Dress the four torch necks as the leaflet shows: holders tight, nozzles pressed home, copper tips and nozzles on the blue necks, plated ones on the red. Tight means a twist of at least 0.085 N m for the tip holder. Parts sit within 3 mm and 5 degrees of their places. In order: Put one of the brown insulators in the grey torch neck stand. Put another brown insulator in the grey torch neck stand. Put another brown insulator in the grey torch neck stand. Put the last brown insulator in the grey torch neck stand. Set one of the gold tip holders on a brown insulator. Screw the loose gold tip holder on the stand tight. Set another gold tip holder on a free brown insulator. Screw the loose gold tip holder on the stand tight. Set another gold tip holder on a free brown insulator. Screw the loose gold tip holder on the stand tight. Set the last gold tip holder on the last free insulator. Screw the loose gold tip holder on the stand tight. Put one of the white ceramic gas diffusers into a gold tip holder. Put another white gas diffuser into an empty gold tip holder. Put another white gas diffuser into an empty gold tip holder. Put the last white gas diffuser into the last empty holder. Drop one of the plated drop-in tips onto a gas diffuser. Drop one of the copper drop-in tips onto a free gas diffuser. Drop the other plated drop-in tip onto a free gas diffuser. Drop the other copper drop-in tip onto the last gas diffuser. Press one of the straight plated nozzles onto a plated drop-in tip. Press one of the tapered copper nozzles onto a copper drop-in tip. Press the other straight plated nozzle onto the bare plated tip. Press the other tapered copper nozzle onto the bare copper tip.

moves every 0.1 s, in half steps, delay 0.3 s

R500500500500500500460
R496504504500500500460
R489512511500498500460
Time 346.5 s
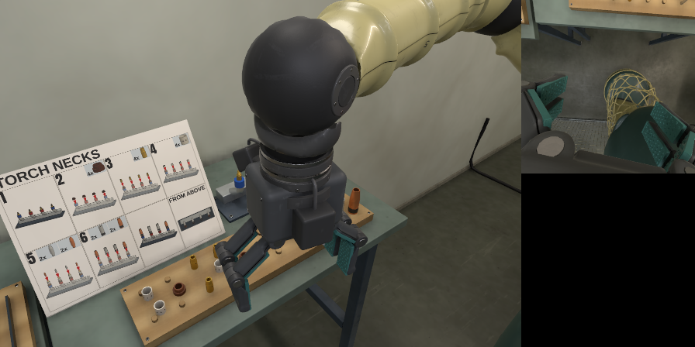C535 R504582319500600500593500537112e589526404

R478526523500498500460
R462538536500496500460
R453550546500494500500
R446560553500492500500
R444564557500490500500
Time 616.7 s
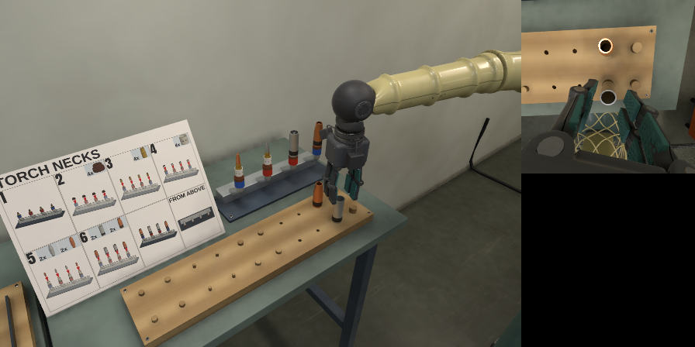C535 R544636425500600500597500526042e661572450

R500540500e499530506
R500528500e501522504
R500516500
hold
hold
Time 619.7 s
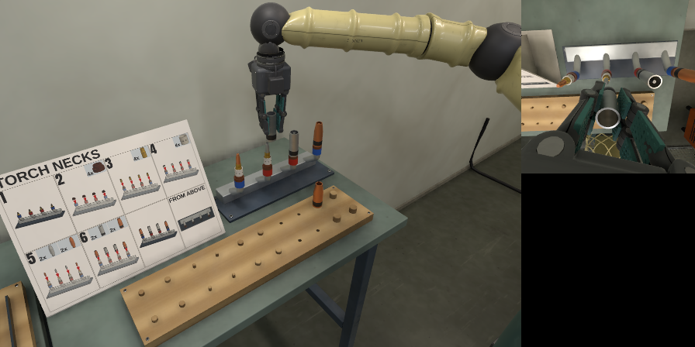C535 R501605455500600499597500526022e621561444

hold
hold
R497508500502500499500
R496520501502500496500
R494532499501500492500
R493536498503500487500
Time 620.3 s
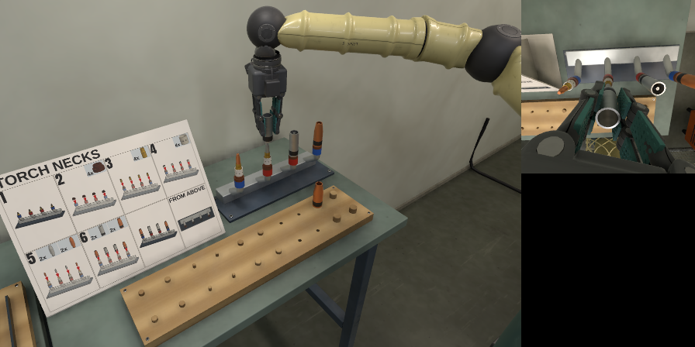C535 R500607456500600500597500526022e619562444

R492536496506500485500
R492532496506500485500
R493524498504500489500
R497516500502500493500
R499510498
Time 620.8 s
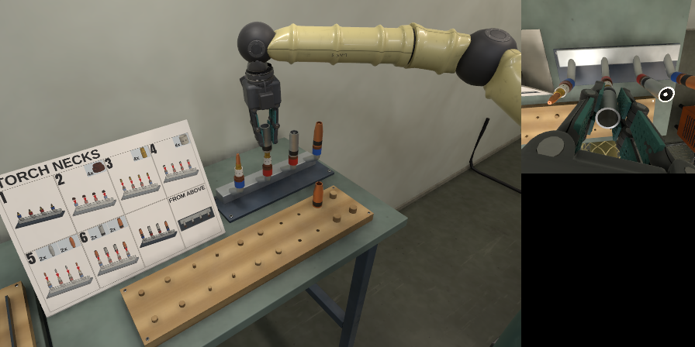C535 R499615456509600502596491526022e613563443

hold
R502502499
R506500501
R506500501
R506500501
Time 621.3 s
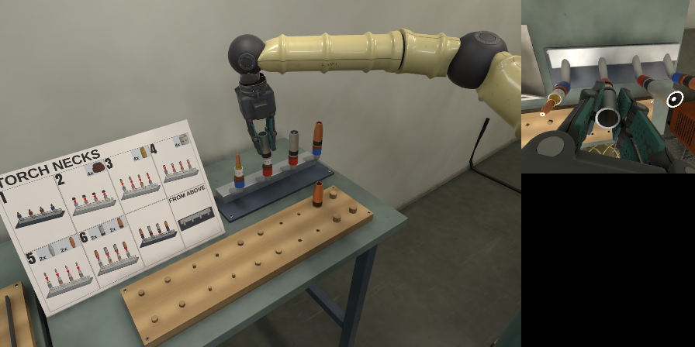C535 R498620455514599504595485526022e609564442

R506500501498500507500
R508500501494500515500
R510502502492500519500
R507504502495500517500
R503506500498500510500
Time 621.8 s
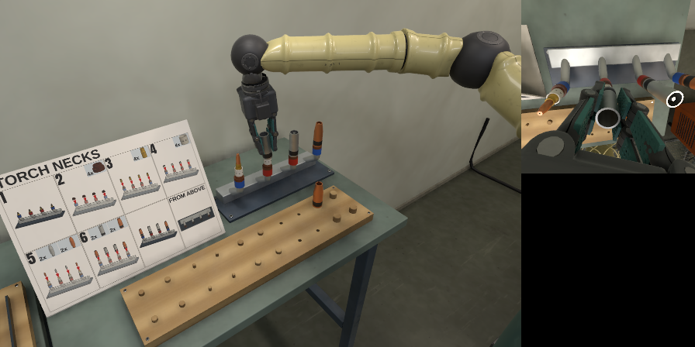C535 R499620455512599504596488526022e612565443

R499506498
hold
hold
hold
hold
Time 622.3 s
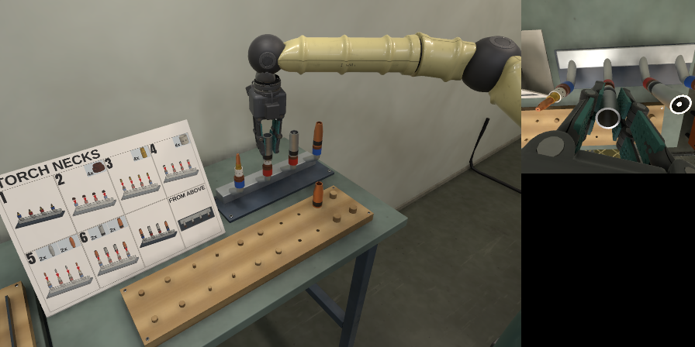C535 R500621456500600500596500526022e620568446

hold
R499510498
R499520498
R500524500
R500522500
R499522498
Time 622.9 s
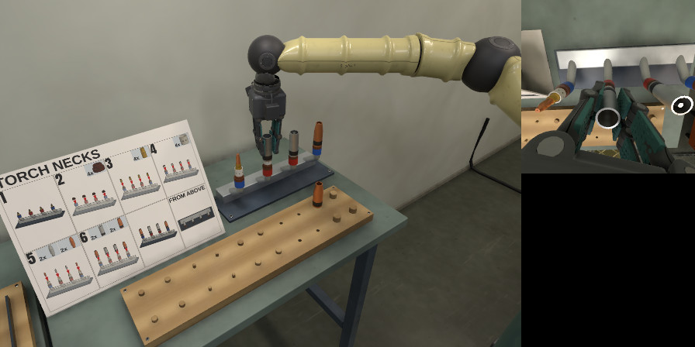C535 R500622456500600500597500526022e620568446

R499524498
R499526498
R500522500499500498500
R500512500
R499506498
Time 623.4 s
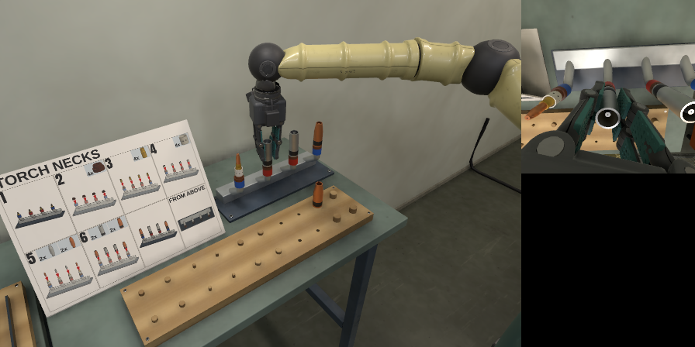C535 R500626456499600501597501526022e620570446

R499500498
R499494498
hold
R499492498
hold
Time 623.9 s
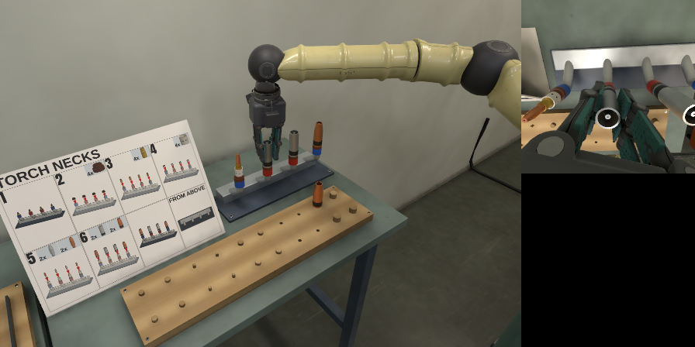C535 R500627456500600500597500526022e620570446

hold
R499494498500500500520
hold
hold
hold
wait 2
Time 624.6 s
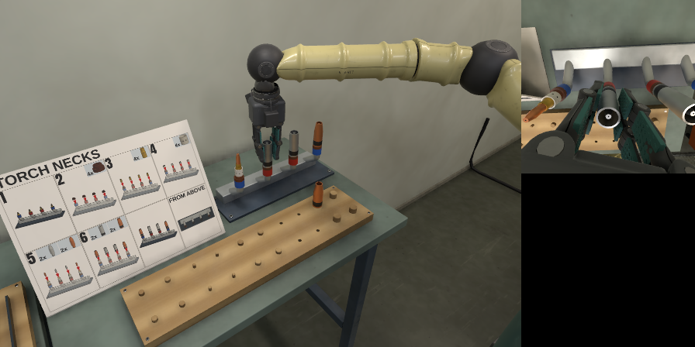C535 R500626456500600500597500526034e619570446

R502492499
R502480499
R502460499
R503434497
R517426492e515470496
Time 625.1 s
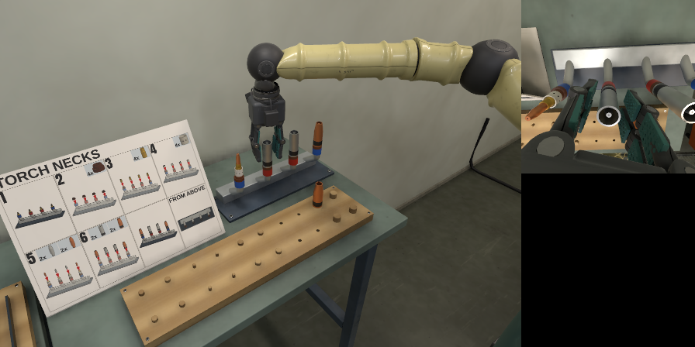C535 R500625456500600500597500526042e620570446

R539436481
R561468471
R578500463
R584530458
R583552459
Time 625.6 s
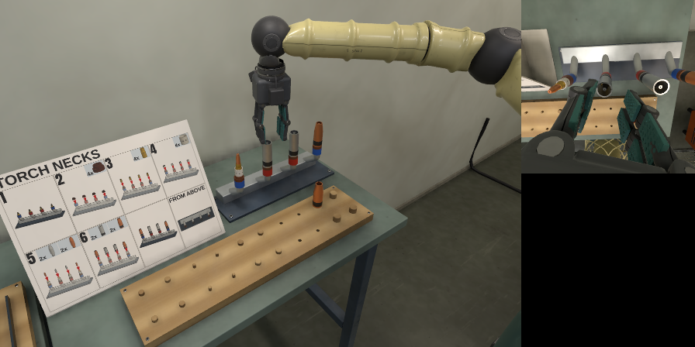C535 R504610454500600500597500526042e624563445

R573568464
R563578470
R548578477e547544511
R532570482
R517554489
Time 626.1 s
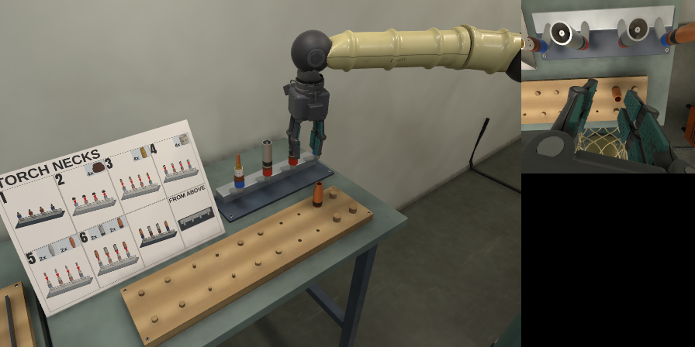C535 R525618444500600501597500526042e645565448

R506534495
R502520499
hold
hold
hold
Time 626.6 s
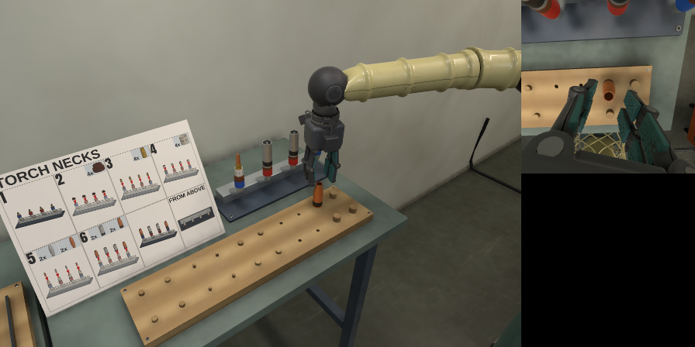C535 R533635440500600500596500526042e652573450

R500514500
R501532502
R501546502
R502548499
R500540497
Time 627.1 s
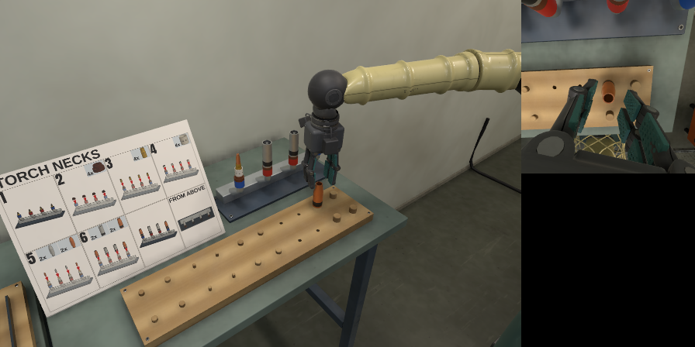C535 R533637440500600500597500526042e652574450

R499528498
R499514498
hold
R500500500
R500500500500500500468
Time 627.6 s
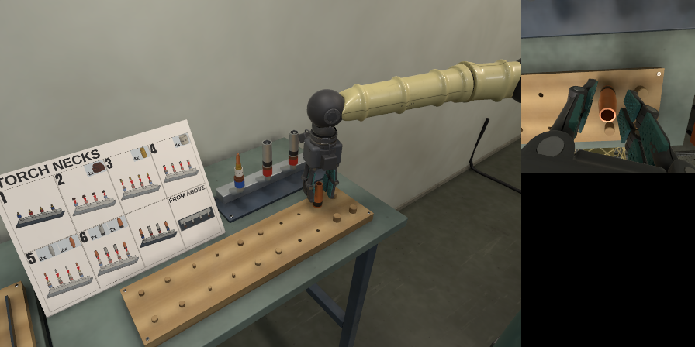C535 R533648440500600500597500526042e652579451

hold
hold
hold
R500498500
R500488500
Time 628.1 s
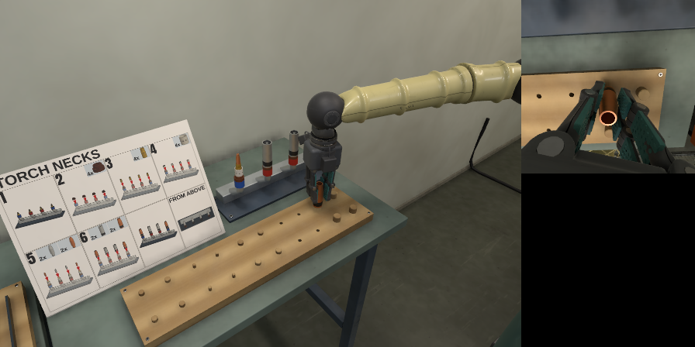C535 R533649440500600500597500526023e652579451

R499472498
R496446498e500482497
R489424499
R474410500
R460408501
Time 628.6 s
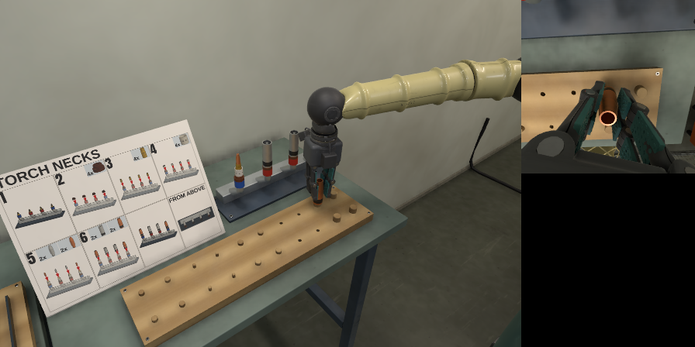C535 R533645440500600500597500526022e652578451

R443414503
R433422503
R423432503
R416440504
R409448505e411482482
